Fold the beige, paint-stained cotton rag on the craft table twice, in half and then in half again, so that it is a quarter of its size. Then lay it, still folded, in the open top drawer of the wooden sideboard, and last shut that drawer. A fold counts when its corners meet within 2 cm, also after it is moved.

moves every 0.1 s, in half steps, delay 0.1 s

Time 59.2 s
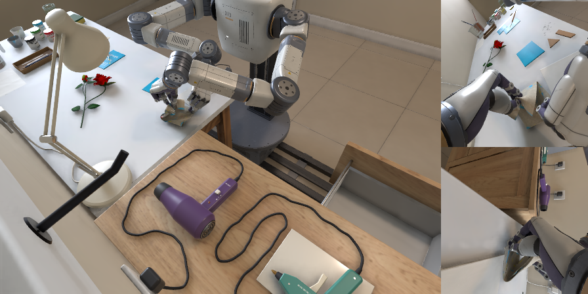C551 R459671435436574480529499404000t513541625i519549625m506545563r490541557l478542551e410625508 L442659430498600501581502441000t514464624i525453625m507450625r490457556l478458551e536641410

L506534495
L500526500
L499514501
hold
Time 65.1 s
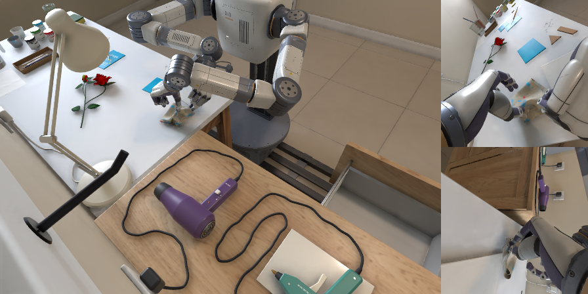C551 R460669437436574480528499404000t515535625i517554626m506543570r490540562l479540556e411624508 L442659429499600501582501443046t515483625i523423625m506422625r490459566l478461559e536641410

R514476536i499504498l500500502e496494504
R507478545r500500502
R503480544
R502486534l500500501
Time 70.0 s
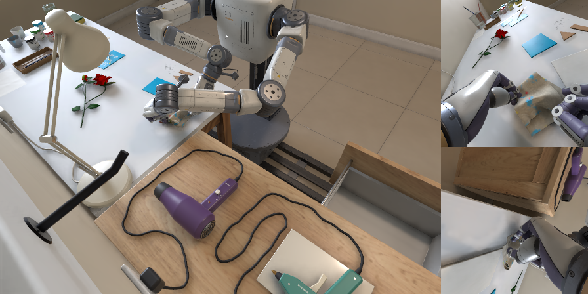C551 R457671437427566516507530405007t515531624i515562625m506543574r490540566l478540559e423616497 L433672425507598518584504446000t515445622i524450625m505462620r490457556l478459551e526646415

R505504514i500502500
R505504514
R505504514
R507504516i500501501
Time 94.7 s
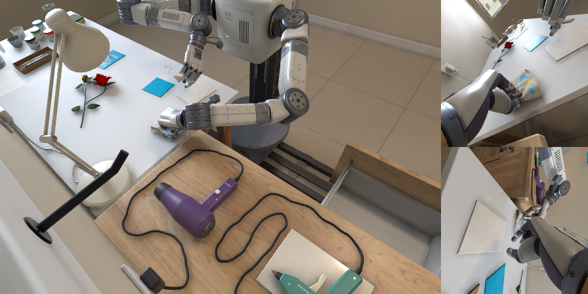C551 R452661463439577481530500405008t515531625i515563626m507543575r490540566l478539560e398615528 L446668408479596517575527440000t514465625i524452625m505451625r490457556l478458551e544652411

L500500500
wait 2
Lt503484494i498504498m501503497r500501502l500501501
Lt502498498i500491500m501491499r500501504l501501503
Lt501508499i501484501m501483500r500503507l501502507
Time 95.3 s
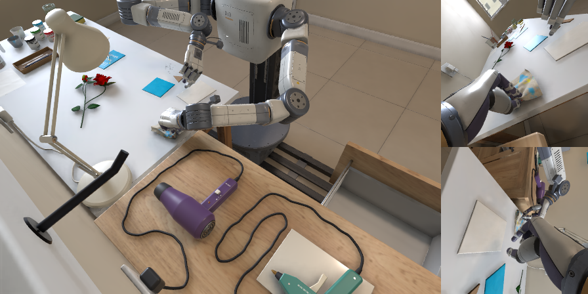C551 R452661463439577481530500405008t515531625i515563626m507543575r490540566l478539560e398615528 L446668408479596517575527440000t514465625i524451625m506450625r490458557l478459551e544652411

Lt501511500i501482499m500483500r500502507l500501504
Lt500510501i500487500m500489501r500501505
Lt500504501i499495500m500497501l500500502
Lr500500502
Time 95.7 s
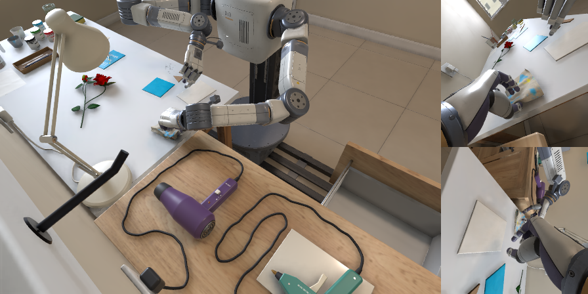C551 R452661463439577481530500405008t515531625i515563626m507543575r490540566l478539560e398615528 L446668408479596517575527440027t515474624i524432625m506432625r490460565l478460556e544652411

Lm500501500
Ll500500501
hold
Ll501500501
L500498500
L500492500500498500500
L500482500501494499500
L497470503503486497500
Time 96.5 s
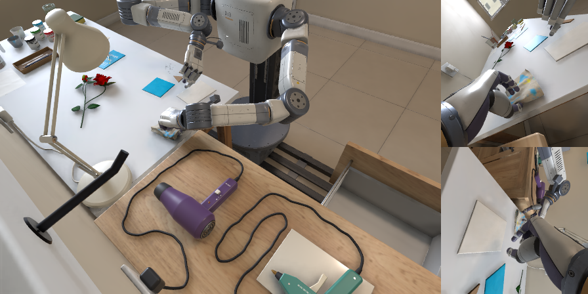C551 R452661463439577481530500405008t515531625i515563626m507543575r490540566l478539560e398615528 L446668408479596517575527440027t515474625i524432626m506433625r490460566l479460559e544652411

L494464508502478496500
L487468515502464493500
L482478522505450490500
L479484528506444489500e520480492
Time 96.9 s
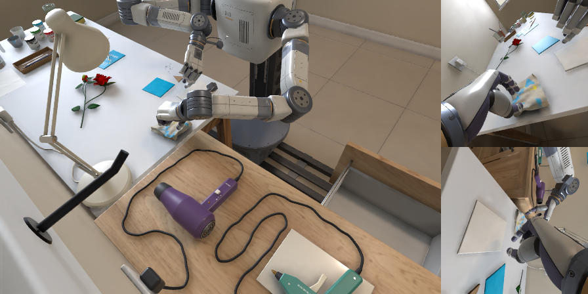C551 R452661463439577481530500405008t515531625i515563626m507543575r490540566l478539560e398615528 L445661409480597515585525454027t515474625i524432626m506433625r490460566l479460559e546649410

L476486530506442489500
L474490530506438489500
L474496530506438489500
L474504533506440489500
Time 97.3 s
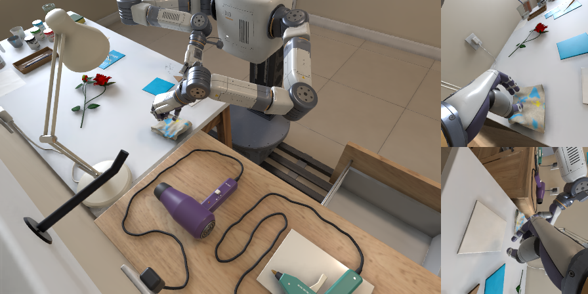C551 R452661463439577481530500405008t515531625i515563626m507543575r490540566l478539560e398615528 L440659415483598510598518495027t515474625i524432626m506433625r490460566l479460559e548645409

L474512533507440487500
L471514533507440487500
L474516530506442489500
L481512523503454492500
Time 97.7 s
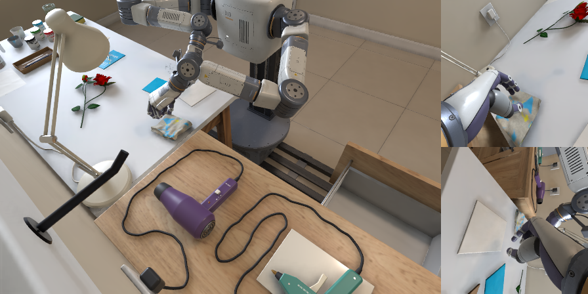C551 R452661463439577481530500405008t515531625i515563626m507543575r490540566l478539560e398615528 L434660422488599509592508539027t515474625i524432626m506433625r490460566l479460559e540642410

L485508517503468494500
L493504507502484496500
hold
L500500500500500500500
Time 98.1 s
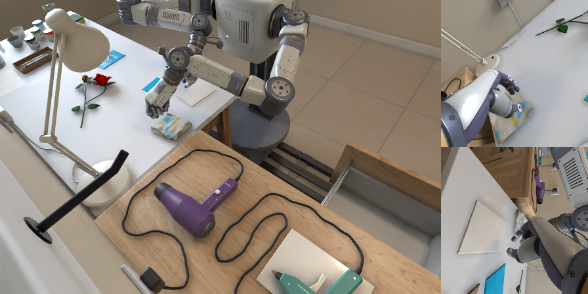C551 R452661463439577481530500405008t515531625i515563626m507543575r490540566l478539560e398615528 L431662426490599508580503560027t515474625i524432626m506433625r490460566l479460559e532641412

L500500500
L500502500500498500500
L500514494497492497500
L497528491496486496500
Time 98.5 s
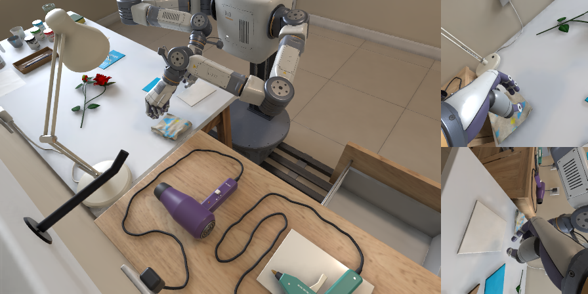C551 R452661463439577481530500405008t515531625i515563626m507543575r490540566l478539560e398615528 L431663425490599507579503561027t515474625i524432626m506433625r490460566l479460559e531641412

L498536489496482496500
L496538490496482496500
L497530494e494504503
L499520499499496499500
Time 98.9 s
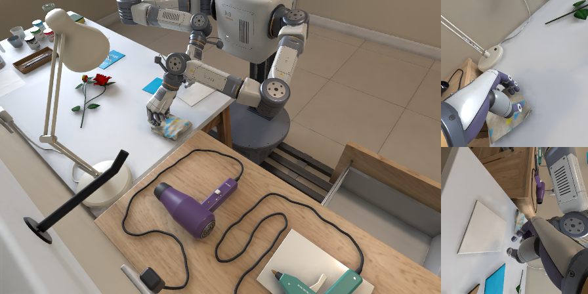C551 R452661463439577481530500405008t515531625i515563626m507543575r490540566l478539560e398615528 L431670423493600503571503570027t515474625i524432626m506433625r490460566l479460559e529643413

L501508499
hold
hold
Lt500494500i500506500m500505500
hold
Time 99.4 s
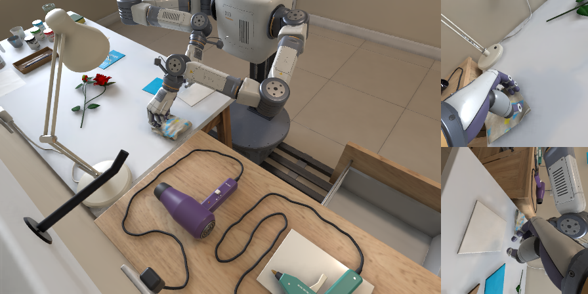C551 R453661463439577481530500405008t515531625i515563626m507543575r490540566l478539560e398615528 L431671423493600503570503571026t515474625i524433626m506433625r490460566l479460559e529643413

Li500506500m500505500
Lt500494500i500506500m500505500
Lt500495500i500506500m500505500
Lt500494500i500506500m500505500
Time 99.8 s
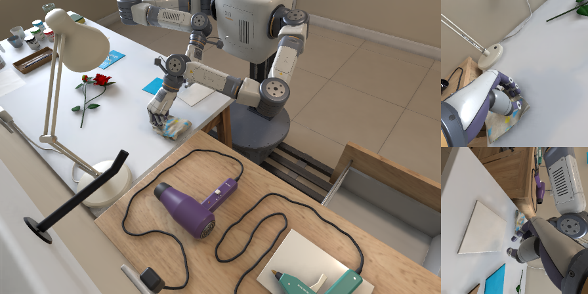C551 R453661463439577481530500405008t515531625i515563626m507543575r490540566l478539560e398615528 L431671423493600503570503571012t515468625i524441626m506440626r490460566l479460559e529643413

Lt500494500i500507500m500506500
Lt500494500i500507500m500505500
Lt500493499i500508498m500506499
Lt500491499m500506499
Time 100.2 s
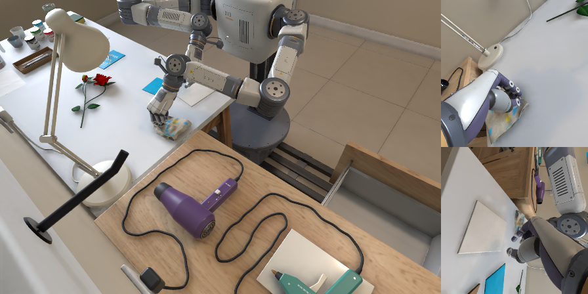C551 R453661463439577481530500405008t515531625i515563626m507543575r490540566l478539560e398615528 L431671423493600503570503571001t515463625i524448626m506446626r490460566l479460559e529643413

Lt500496499m500506500
Lm500506500
Lt501491497i499503499m500503498
Lt501486496i498504499m499504497r500500498l500500498
Lt502481494i497506498m499506496r500500497
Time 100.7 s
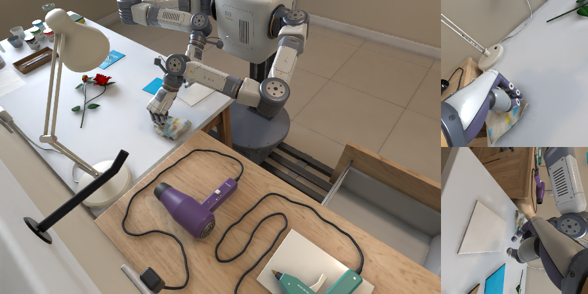C551 R453661463439577481530500405008t515531625i515563626m507543575r490540566l478539560e398615528 L431671423493600503570503571000t514464626i524453625m507449627r490460566l479460559e529643413

Lr500500497l500500497
Lr500500497
Lr500500497l501500498
Lr500500497l501499498
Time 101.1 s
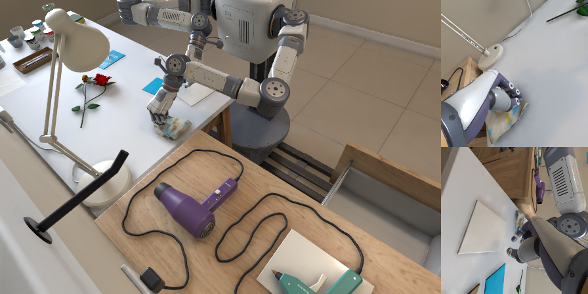C551 R453661463439577481530500405008t515531625i515563626m507543575r490540566l478539560e398615528 L431671423493600503570503571000t514462626i524452625m507449626r490460562l479460556e529643413

Lr500500497l500499498
Lr500500497l500500498
Ll500500498
L501500499r500499498l500499498
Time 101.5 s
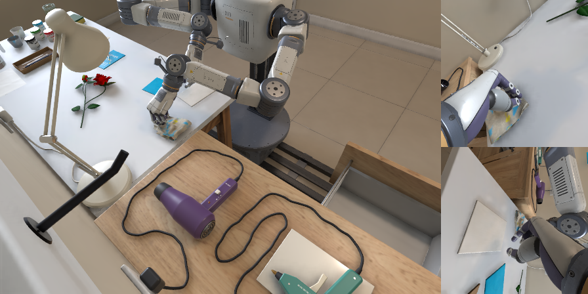C551 R453661463439577481530500405008t515531625i515563626m507543575r490540566l478539560e398615528 L431671423493600503570503571000t514462626i524452625m507449626r490460559l479460553e529643413

L503490497
L506476495l500499499
L507464493r499499499
L514464489
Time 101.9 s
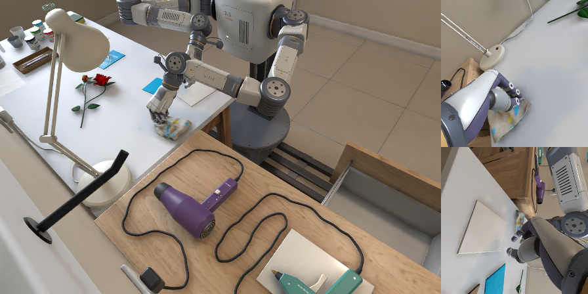C551 R452661463439577481530500405008t515531625i515563626m507543575r490540566l478539560e398615528 L432668422493600503570503571000t514462625i524452625m507449626r490459557l478458552e529642413

L522470482r500499499l500500499
L528484480r500499499
L528498480
L519512485r500499499
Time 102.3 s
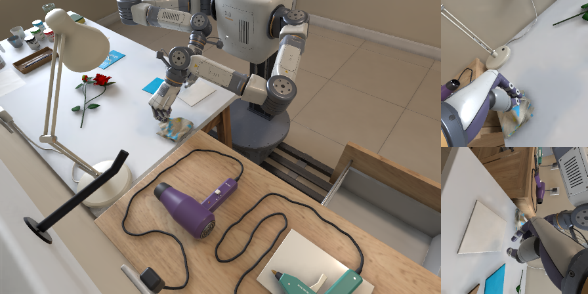C551 R452661463439577481530500405008t515531625i515563626m507543575r490540566l478539560e398615528 L436663419493600503570503571000t514462625i524452625m507449626r490458556l478458551e533639411

L510520490
L503520497
L499516501
hold
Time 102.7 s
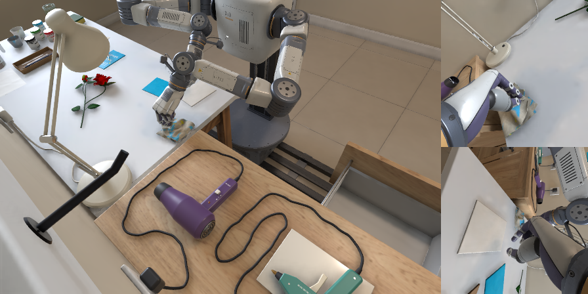C551 R452661463439577481530500405008t515531625i515563626m507543575r490540566l478539560e398615528 L438666417493600503570503571000t514462625i524452625m507449626r490457556l478458551e536641410

L499504501
hold
hold
L501506501
L500512503
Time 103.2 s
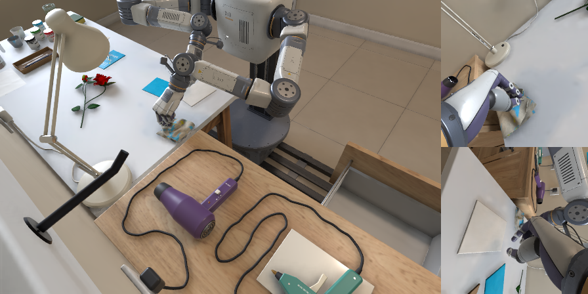C551 R452661463439577481530500405008t515531625i515563626m507543575r490540566l478539560e398615528 L438667417493600503570503571000t514462625i524452625m507449626r490457556l478458551e536642410

L500516503
L500516503
hold
hold
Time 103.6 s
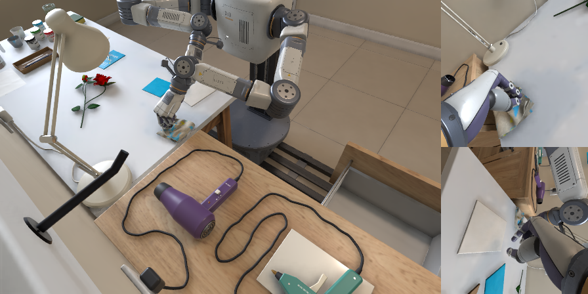C551 R452661463439577481530500405008t515531625i515563626m507543575r490540566l478539560e398615528 L438670418493600503570503571000t514462625i524452625m507449626r490457556l478458551e537644411

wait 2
Lt502486495i499505498m499504497r500500501l500500501
Lt502497498i501492502m500495499r500502503
Lt501509499i501484501m500486499r500502506l501502505
Lt501514500i501480501m500483500r500502509l501502508
Lt501515500i500483498l501502506
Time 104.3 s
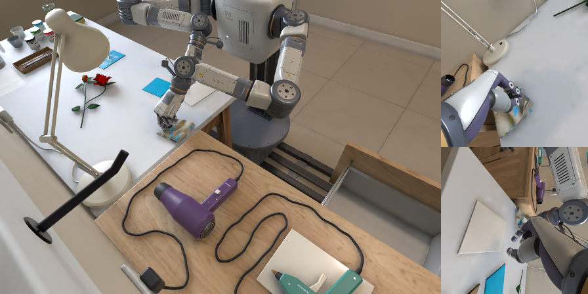C551 R452661463439577481530500405008t515531625i515563626m507543575r490540566l478539560e398615528 L438670418493600503570503571003t515462624i524446627m506443625r490459559l478459553e537644411

Lt500508500i499491499l500501504
hold
Ll500500501
Li500501500
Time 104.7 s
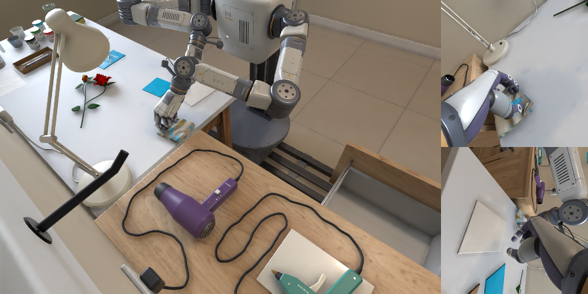C551 R452661463439577481530500405008t515531625i515563626m507543575r490540566l478539560e398615528 L438670418493600503570503571031t515476624i524430625m506431625r490460566l479461559e537644411

Lt500499500
L501500501
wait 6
L501500501
hold
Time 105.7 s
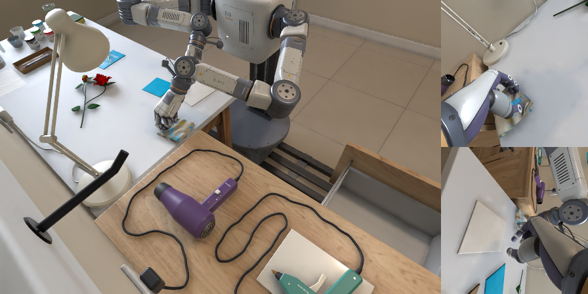C551 R452661463439577481530500405008t515531625i515563626m507543575r490540566l478539560e398615528 L438670418493600503570503571030t515475624i524431625m506430625r490460566l479461560e537644411

hold
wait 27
L500490500500496500500
L499484499499492499500e489480500
L493484498500480497500
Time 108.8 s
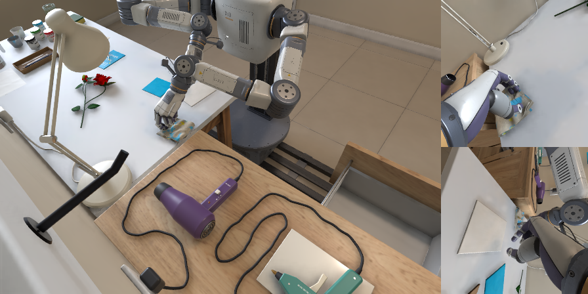C551 R452661463439577481530500405008t515531625i515563626m507543575r490540566l478539560e398615528 L438669418493600503569503572030t515475624i524431625m506430625r490460566l479461560e537643411

L487488498499468496500
L484496498499462496500
L486504497497464497500
L493512498499478499500
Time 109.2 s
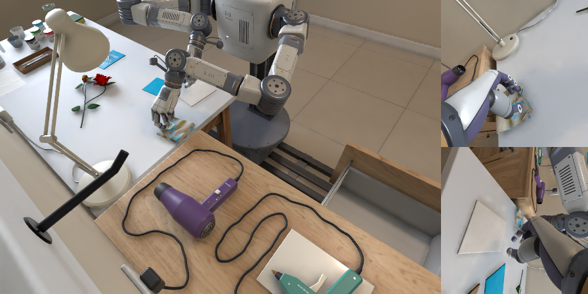C551 R452661463439577481530500405008t515531625i515563626m507543575r490540566l478539560e398615528 L436667418495600501551502586030t515475624i524431625m506430625r490460566l479461560e529640412

L497516500499492499500
L500518500
L500516500
hold
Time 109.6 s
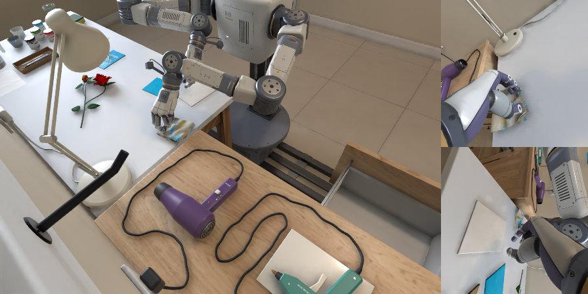C551 R452661463439577481530500405008t515531625i515563626m507543575r490540566l478539560e398615528 L435670418496600500545502589029t515475624i524431625m506430625r490460566l479461560e526641414

hold
Lt500501500i500499500
Lt500508500i500492500m500494500
L503504503t500509500i500491500
L503504506t500510500i500491500
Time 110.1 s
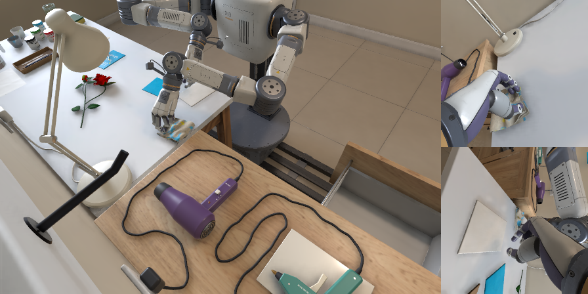C551 R453661463439577481530500405008t515531625i515563626m507543575r490540566l478539560e398615528 L435671418496600500545502589032t515476624i524429625m506429625r490460566l479461560e526642414

L504504507i500497500m500497500
L503504506t500507500i500499500
L503502503
Lt501505500
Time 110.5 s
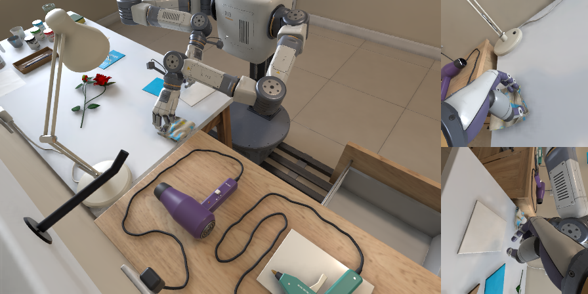C551 R452661463439577481530500405008t515531625i515563626m507543575r490540566l478539560e398615528 L436671419496600500545502589044t515483624i524422625m506424625r490460566l479461560e526642414

L501502501t501498500i500501500m500501500
Lt501491500i500503500m500503500r500500498l500500498
Lt501487499i500505500m500505499r500500497l501500497
Lt500488499i500505500m500505499
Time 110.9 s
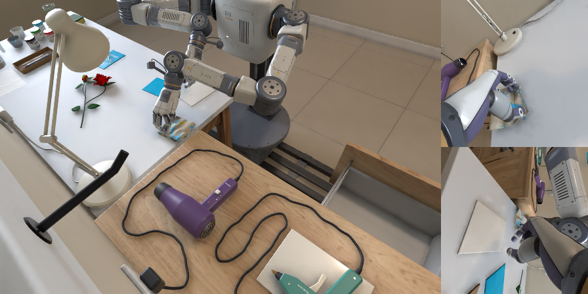C551 R452661463439577481530500405008t515531625i515563626m507543575r490540566l478539560e398615528 L436671419496600500545502589043t515482624i524423625m506425625r490460565l479461559e526642414

Lt500494499r500500497l501499497
L500502500t500497500i500503500m500503500r500500497
Lt500500501r500500497l500500498
Lr500499498l500500498
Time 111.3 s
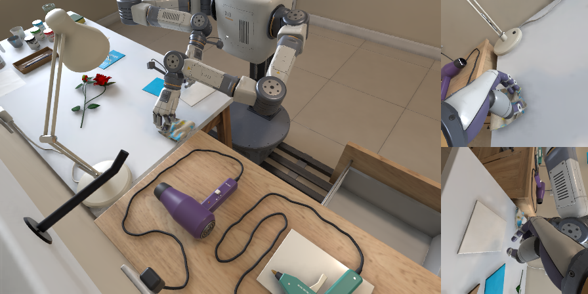C551 R452661463439577481530500405008t515531625i515563626m507543575r490540566l478539560e398615528 L436671419496600500545502589027t516472623i524428625m506430624r490460561l479460555e526642414

Li500502500l500499499
Lt499507501m500501501
Lt498510501r499499500
Lt498510501
Lt498510501
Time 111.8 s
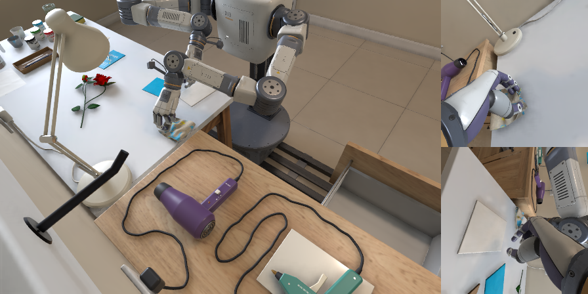C551 R452661463439577481530500405008t515531625i515563626m507543575r490540566l478539560e398615528 L436671419496600500545502589029t515475624i524430625m506432625r490459559l479459554e526642414

Lt499510500
Lt499510500
Lt499510500
hold
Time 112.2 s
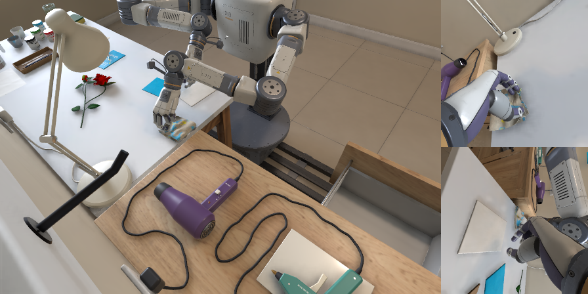C551 R452661463439577481530500405008t515531625i515563626m507543575r490540566l478539560e398615528 L436671419496600500545502589039t513485625i524430625m506433625r490459560l479459554e526642414

Lt499506500
hold
hold
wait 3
L499494499
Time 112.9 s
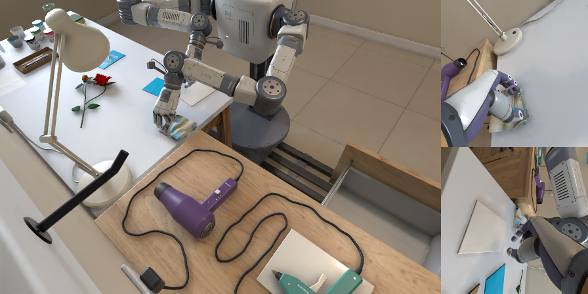C551 R452661463439577481530500405008t515531625i515563626m507543575r490540566l478539560e398615528 L436671419496600500545502589044t512491625i524431625m506433625r490459560l479459554e526642414

L500484497
L500472497
L499466496
L499468496
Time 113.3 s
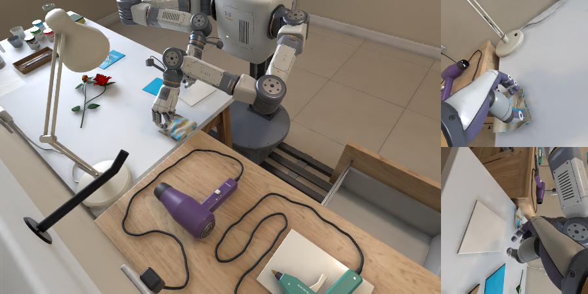C551 R452661463439577481530500405008t515531625i515563626m507543575r490540566l478539560e398615528 L436667418496600500545502589046t512493625i524431625m506433625r490459560l479459554e526640414

L500476497
L500486497
hold
hold
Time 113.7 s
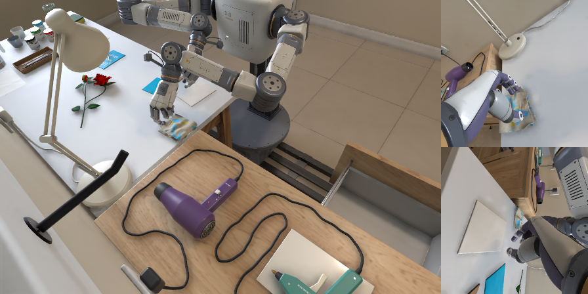C551 R452661463439577481530500405008t515531625i515563626m507543575r490540566l478539560e398615528 L436662418496600500545502589046t512493625i524431625m506433625r490459560l479459554e525638414

hold
L500500503501510501500t503488500m500498500r500501507l500502506
L498500504501524501500
L497498506503540503500t503487500e530502488
L497496508504552504500t501497500i500502500m500501500r500500501
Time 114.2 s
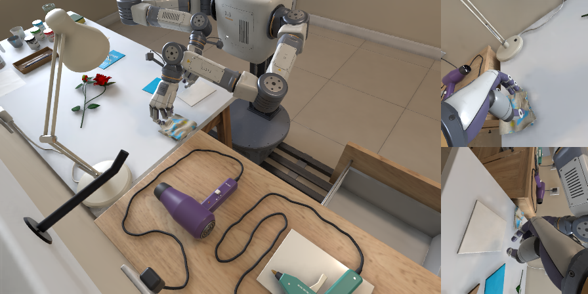C551 R452661463439577481530500405008t515531625i515563626m507543575r490540566l478539560e398615528 L436662418496600501552502585039t514485625i524431625m506431625r490460565l478461559e527638413

L498494507505560506500t501494499i500504499m500503499r500500498l501499498
L497496508507562504500t500497500i500501500m500501500r500500499l501500500
L495494510507562504500t500493499i500501500m500501500l500500499
L495496510504562504500t500498500i500498500m500498500r500500501l500500501
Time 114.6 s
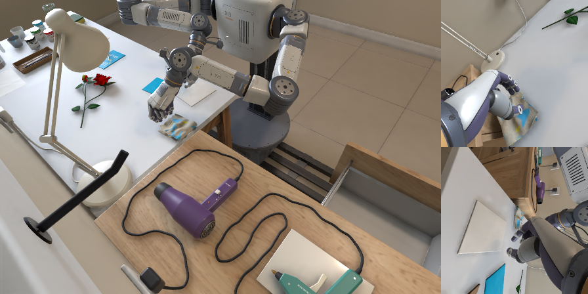C551 R453661463439577481530500405008t515531625i515563626m507543575r490540566l478539560e398615528 L435661420494600506582501557029t515477624i524433625m506433625r490460565l479461559e535640411

L498498510504562504500i500498500m500498500e516504496
L501500513505562506500
L502504517505564506500
L504510521504562504500
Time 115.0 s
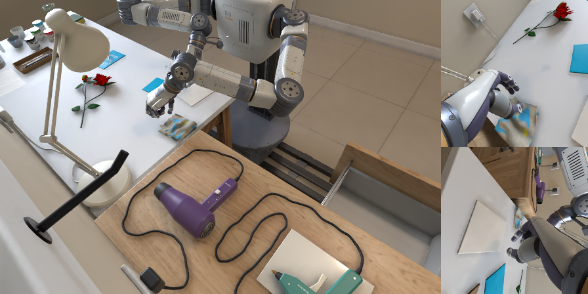C551 R452661463439577481530500405008t515531625i515563626m507543575r490540566l478539560e398615528 L435661423495599512599503514029t515475624i524431625m506431625r490460566l479461560e538642410

L504510524504562504500
L505510526504562504500
L505512523504558504500
L504512519504552504500
